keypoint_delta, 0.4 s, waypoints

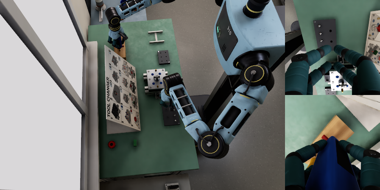R -173 1114 849, 0 100 1, -68 1 -73, 18, tips 20 -16 129, 19 18 130, -19 17 130, -19 -17 130. L 107 1073 441, 0 100 -1, -100 0 -1, 3, tips 19 10 131, 19 -10 131, -19 -9 131, -19 10 131. Base. Camera 2106, -2 91 41, 100 2 0

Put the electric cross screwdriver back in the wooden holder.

R500508500490500490510500510t498525487i500461475m500462475r502539474 L500500500505500501496500501t500500500i500500500m500500500r500500500 B500500500
